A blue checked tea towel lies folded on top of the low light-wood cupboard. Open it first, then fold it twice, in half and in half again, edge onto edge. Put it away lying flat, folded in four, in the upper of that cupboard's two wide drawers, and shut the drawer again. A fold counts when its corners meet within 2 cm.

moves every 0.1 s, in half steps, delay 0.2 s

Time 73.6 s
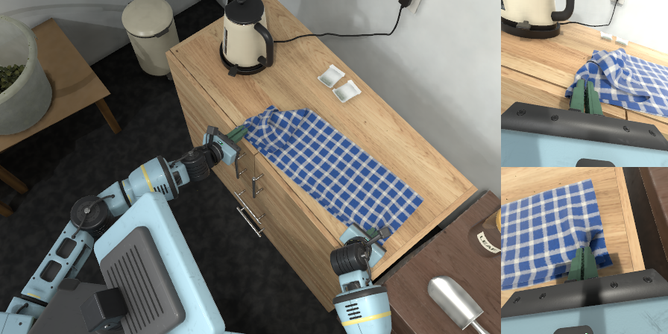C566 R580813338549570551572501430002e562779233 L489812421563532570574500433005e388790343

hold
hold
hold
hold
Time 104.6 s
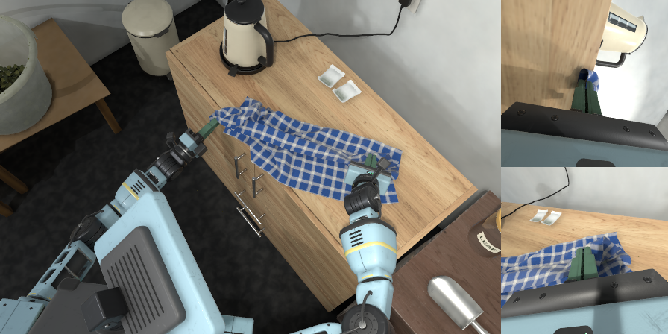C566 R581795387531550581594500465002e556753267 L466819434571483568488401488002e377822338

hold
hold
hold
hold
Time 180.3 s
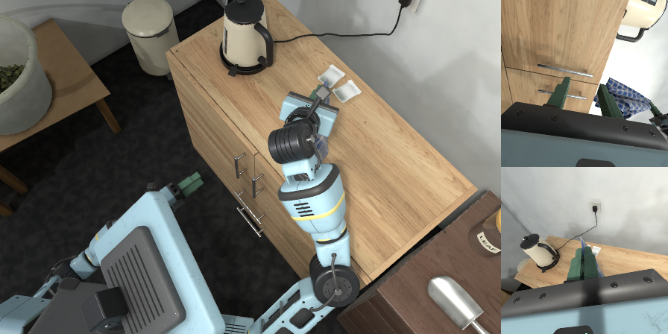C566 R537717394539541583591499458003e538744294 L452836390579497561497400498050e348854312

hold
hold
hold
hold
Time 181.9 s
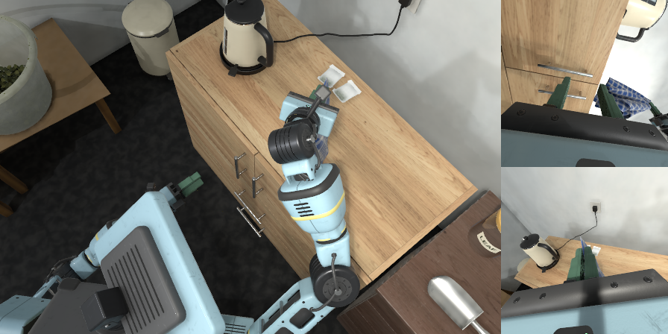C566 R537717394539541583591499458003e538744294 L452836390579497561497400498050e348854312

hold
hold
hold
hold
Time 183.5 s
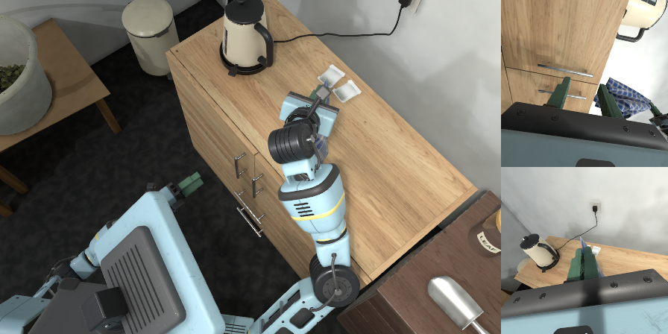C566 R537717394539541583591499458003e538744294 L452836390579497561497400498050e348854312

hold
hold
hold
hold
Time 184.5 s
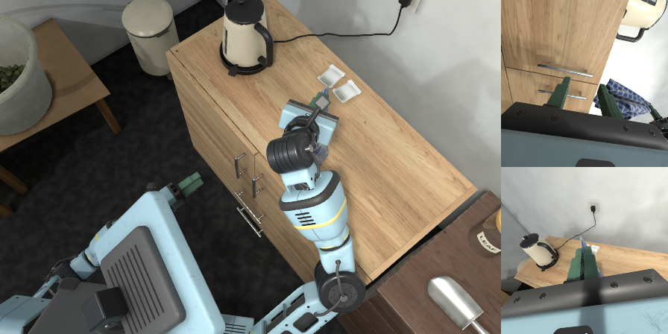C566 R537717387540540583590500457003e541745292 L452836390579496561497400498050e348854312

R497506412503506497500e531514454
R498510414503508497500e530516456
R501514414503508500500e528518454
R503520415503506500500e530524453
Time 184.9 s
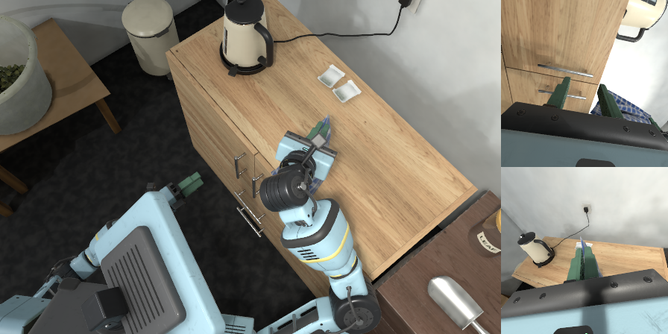C566 R535718368544536582588500453003e549748282 L452836390579497561497400498050e348855312

R505528418501506499500
R508536421501506499500
R510542422501506499500
R512546425501506499500
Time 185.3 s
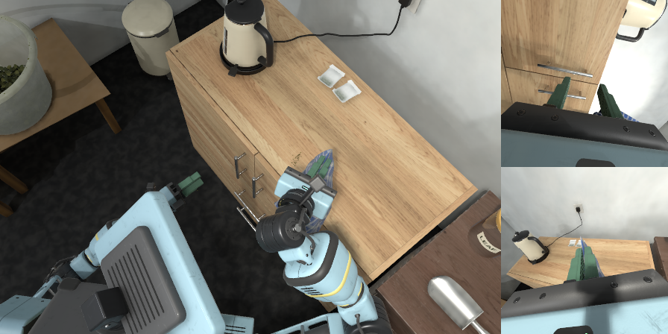C566 R536723350549533581586500448003e555753271 L452836390579497561497400498050e348854312

R512548431500506500500
R511548435500504500500
R512542442500504500500
R510530458
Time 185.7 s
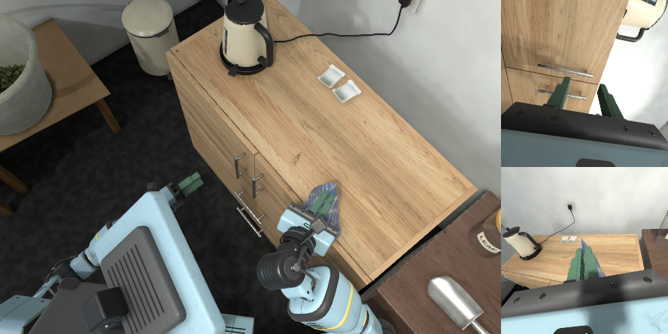C566 R538733334552532579584500445003e560762259 L452836390579497561497400498050e348854312

R505518476500502500500
R502508490
hold
hold
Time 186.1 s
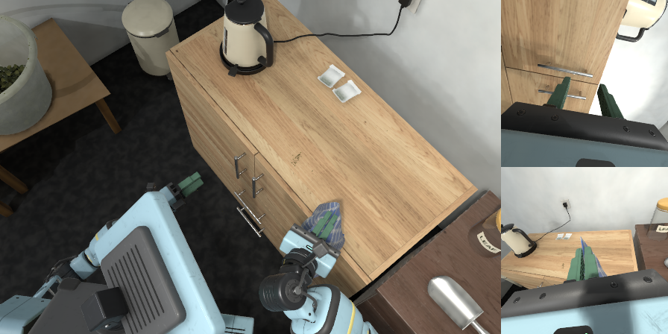C566 R539739326554531579583500444003e562768252 L452836390579497561497400498050e348854312

hold
hold
hold
hold
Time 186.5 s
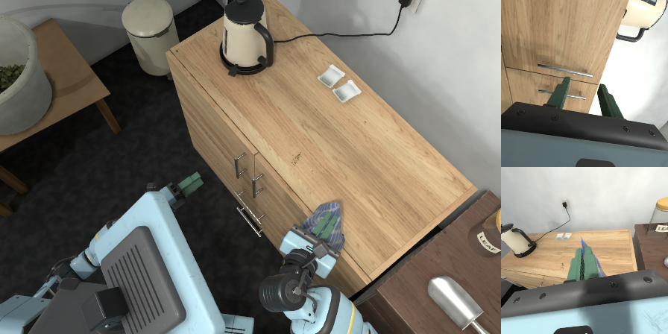C566 R540739326554531578583500444003e562769252 L453836390579497561497400498050e348854312

hold
hold
hold
hold
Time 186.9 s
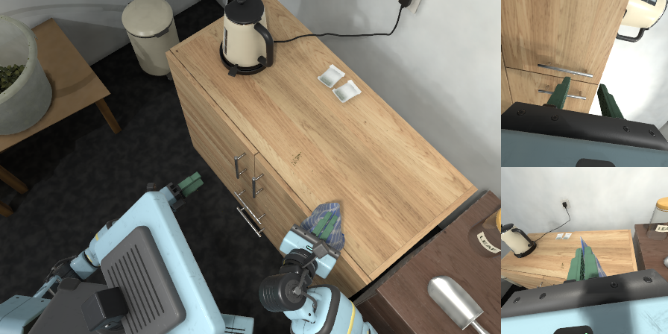C566 R540739326554531578583500443003e562768252 L453836390579497561497400498050e348854312

hold
hold
hold
hold
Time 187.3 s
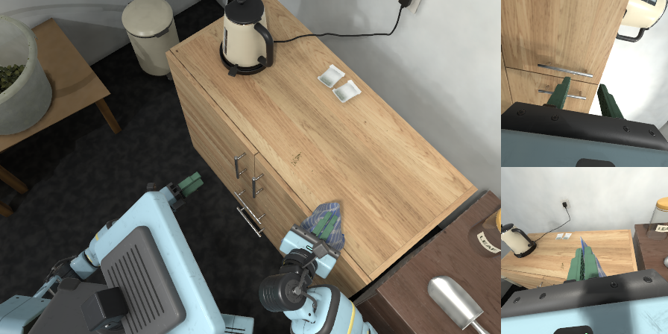C566 R540739326554531578583500444003e562768252 L453836390579497561497400498050e348854312

hold
hold
hold
hold
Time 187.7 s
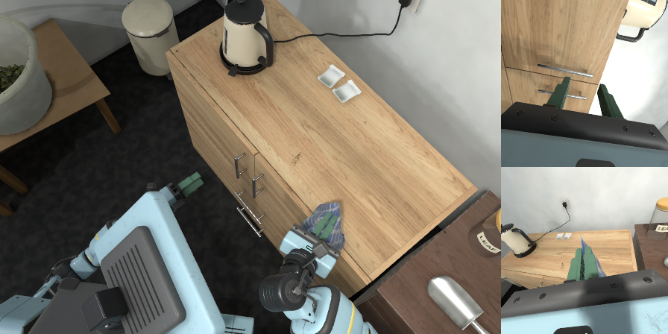C566 R540739326554531578583500444003e562768252 L453836390579497561497400498050e348854312

hold
hold
hold
hold
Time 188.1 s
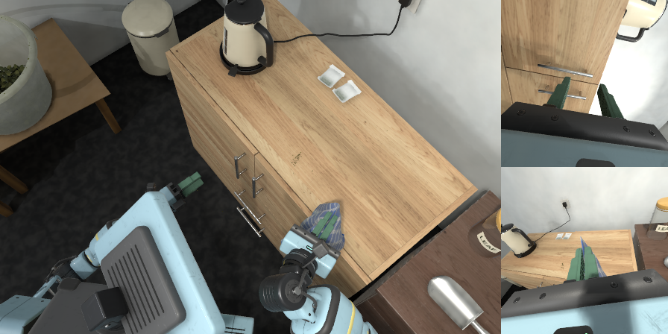C566 R540739326554531578583500444003e562768252 L453836390579497561497400498050e348854312

hold
hold
hold
hold
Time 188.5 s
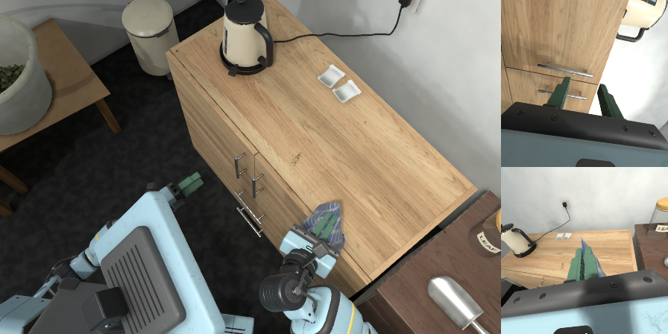C566 R540739326554531578583500444003e562768252 L453836390579497561497400498050e348854312

hold
hold
hold
hold
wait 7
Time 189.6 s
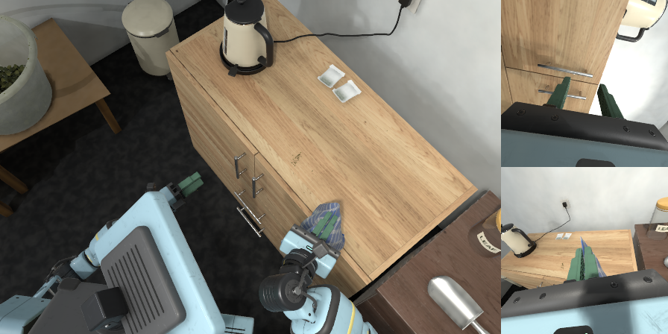C566 R540739326554531578583500444003e562768252 L453836390579497561497400498050e348854312

hold
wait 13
R499500501
R493498504500498500500
R486498511500494500500
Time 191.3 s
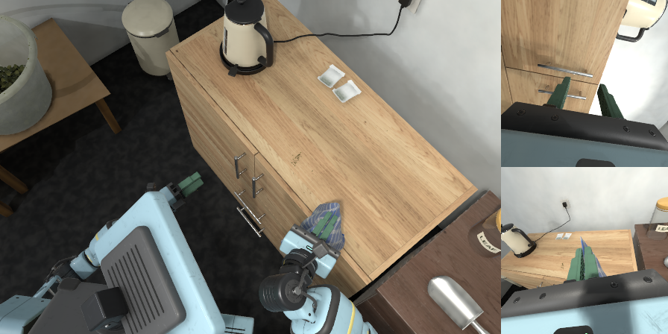C566 R540739326554531578583500444003e562768252 L453836390579497561497400498050e348854312

R478496515501492499500e497486497
R474496519501492499500
R467494520500490500500
R461498526500486500500e493478510
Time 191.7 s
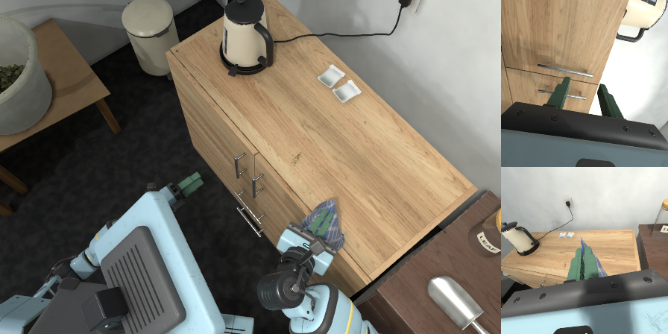C566 R537739329551531580585500447003e562767252 L453836390579497561497400498050e348855312

R457496527501486499500e493474504
R453496525503486500500e490468501
R450498528501484501500e489466500
R450498528500484500500e489466500
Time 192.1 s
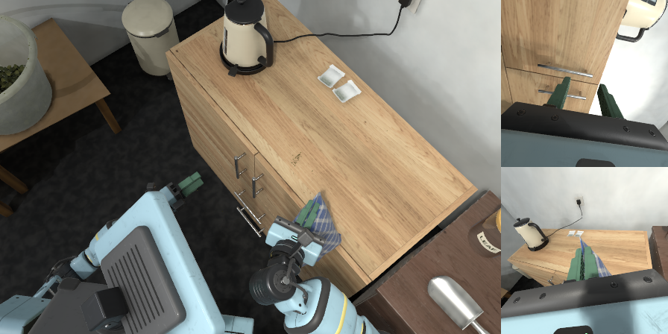C566 R529738334544530585589500454003e561762254 L453836390579497561497400498050e348855312

R450500525501484499500e486466497
R450502522501486499500e486462491
R456506520501486499500e483462485
R461508517503488500500e485466481
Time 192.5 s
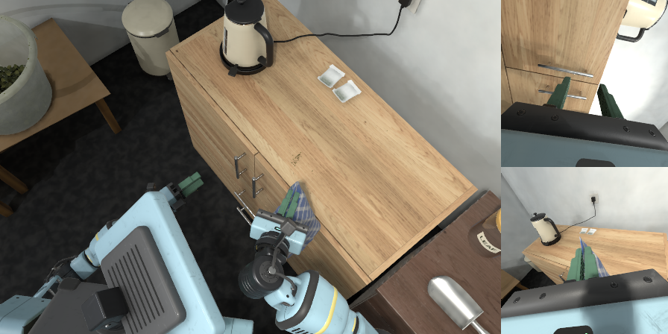C566 R518738340534529590594500465003e558754254 L453836390579497561497400498050e348855312

R468510516501490501500e484466480 L500502500
R476510512500492500500e481466474
R486510508501494499500e481468468
R496508504e481472463
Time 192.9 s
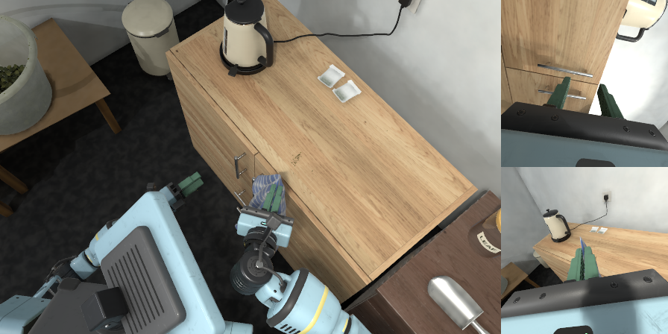C566 R509740344526528592596500473003e554746250 L453836390579497561497400498050e348854312

R504508502e479472460
R513508499503500500500e477476455
R520504495503504500500e477478453
R529504490501506499500e475478450
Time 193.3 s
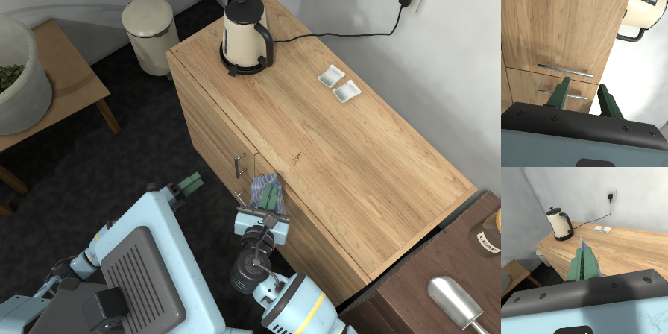C566 R507741345523528593597500476003e550739242 L452836390579497561497400498050e348855312

R534502487500506500500e472480447
R537500484500506500500e469482444
R542500480501508499500e466486444
R543496476501510499500e466488444
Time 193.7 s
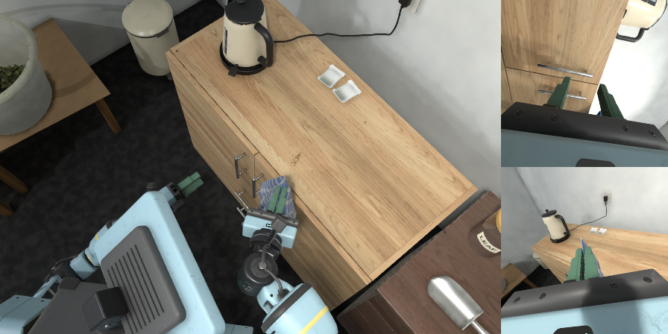C566 R513743344526526593596500473003e544734231 L452836390579496561497400498050e348854312

R546494473500510500500e464490444
R546496470500510500500e462490445
R548496469501510499500e462494448
R545494469501510499500e462496451
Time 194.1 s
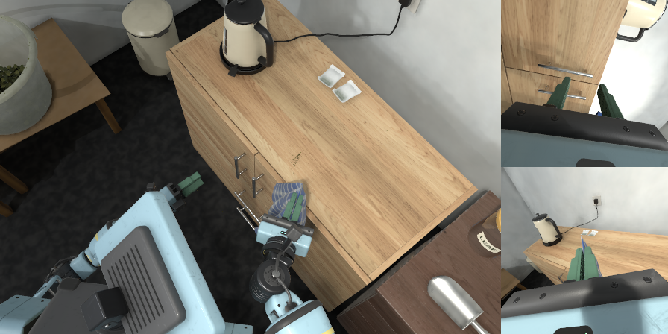C566 R522742339532526591594500467003e537732219 L452836390579497561497400498050e348855312

R542496469500510500500e462498456
R538496470500508500500e466498461
R533496471500508500500e470500465
R531496474500506500500e474502472
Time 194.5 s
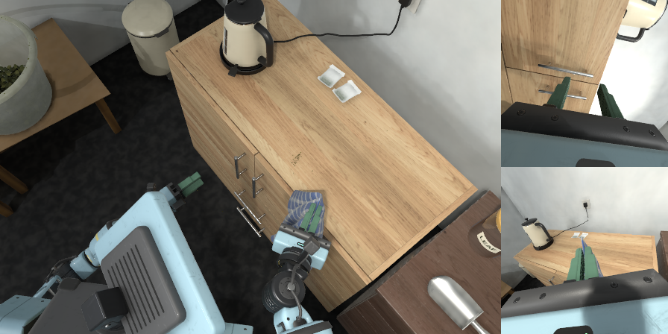C566 R532742332539525589592500460003e529731208 L452836390579497561497400498050e348855312

R523498478500506500500e478502477
R517498484e484500483
R512500489e488500490
R506498495501502499500
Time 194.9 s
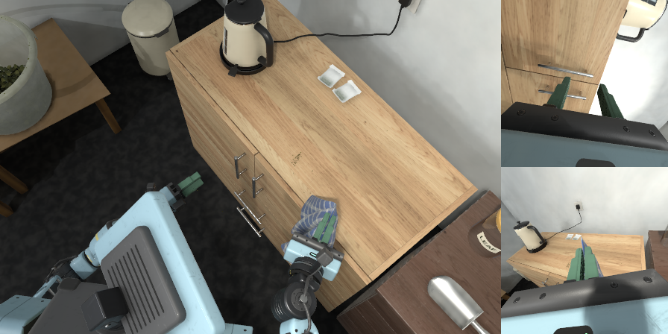C566 R539741327543525587590500456003e523732202 L452836390579497561497400498050e348855312

hold
hold
hold
hold
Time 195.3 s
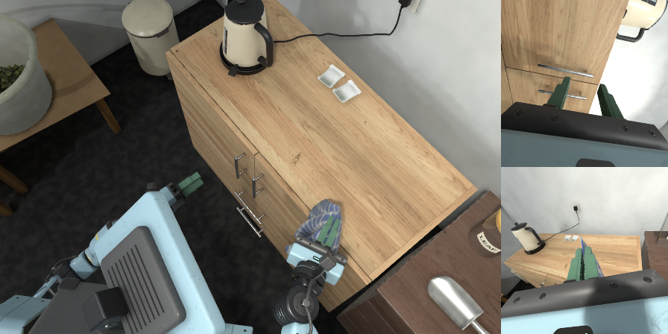C566 R540741325544524587589500455003e521732200 L452836390579497561497400498050e348855312

hold
hold
hold
hold
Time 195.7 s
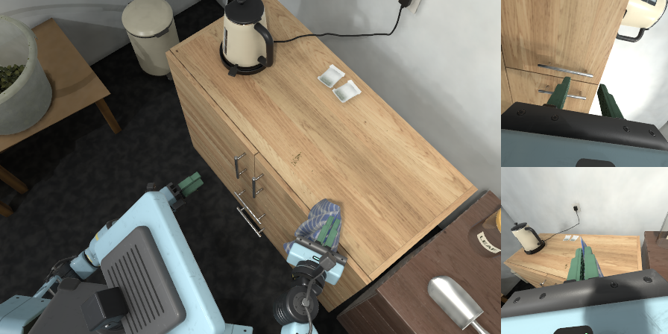C566 R540741325544524587589500455003e521732201 L452836390579497561497400498050e348855312

hold
hold
hold
hold
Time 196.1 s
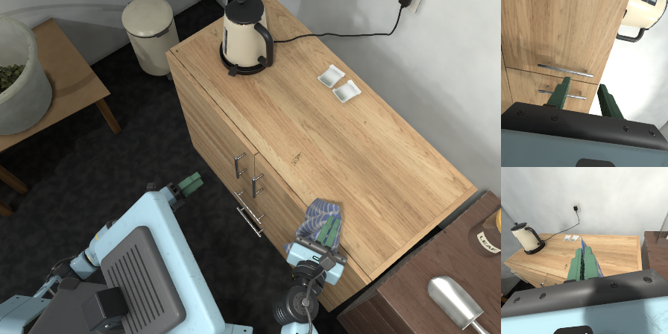C566 R540741325544524587589500455003e521732201 L452836390579497561497400498050e348855312

R500500500
hold
hold
hold
